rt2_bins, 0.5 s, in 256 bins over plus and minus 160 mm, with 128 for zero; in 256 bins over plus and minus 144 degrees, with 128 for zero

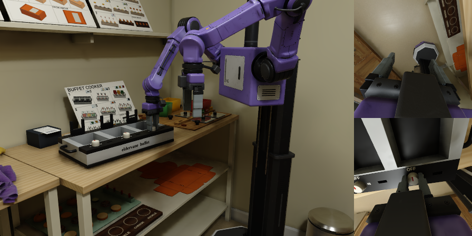R 492 -97 96, 0 0 -100, -85 -53 0, 29. L 441 340 270, 0 0 -100, 0 -100 0, 94. Base. Camera 739 1235 472, -26 -94 -24, -96 26 1

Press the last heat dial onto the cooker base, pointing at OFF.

0 129 128 129 128 128 128 255 128 128 128 128 128 128 0 127 128 128
